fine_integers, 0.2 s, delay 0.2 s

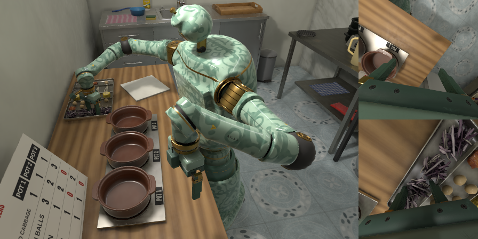R 535 -388 22, 0 0 -100, 53 -85 0, 56. L 400 421 253, 0 0 -100, 0 100 0, 110. Base. Camera 613 823 794, -35 -72 -60, -89 45 -1
53500,-38847,2189,-30179,-8675,12,5572,39980,42092,25319,17,-31406,4,11000,0,0,0

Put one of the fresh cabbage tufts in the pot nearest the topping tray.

53486,-38764,1836,-30179,-8673,12,5572,39969,42094,25321,16,-31411,3,11000,-12,-4,2
